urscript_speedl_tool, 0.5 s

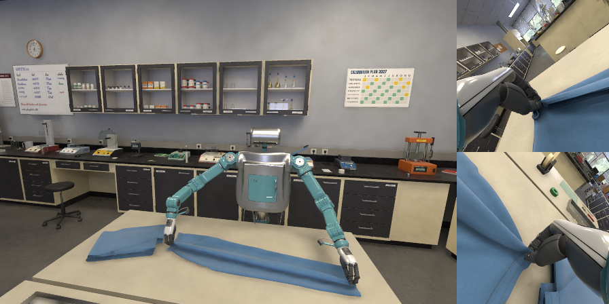R -314 732 1112, 3 99 14, -17 14 -97, 0, tips 14 38 125, 19 52 125, 3 50 125. L 558 731 839, 4 94 -35, -10 35 93, 0, tips 14 -37 125, 20 -50 125, 5 -51 126. Base. Camera 778, 0 18 98, 100 -1 0

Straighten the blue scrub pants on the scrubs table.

speedl(in_tool([0.000, 0.004, 0.012, 0.01, -0.01, 0.00]), a=5) # right
rq_move(255) # right
set_thumb([-0.001, -0.004, 0.002]) # right
set_index([0.000, 0.000, 0.000]) # right
set_middle([0.000, 0.003, 0.002]) # right
speedl(in_tool([0.000, 0.003, 0.014, 0.01, 0.00, 0.00]), a=5) # left
rq_move(255) # left
set_thumb([-0.001, 0.003, 0.002]) # left
set_index([0.000, 0.000, 0.000]) # left
set_middle([-0.001, -0.003, 0.001]) # left
set_base([0.000, 0.000, 0.000])
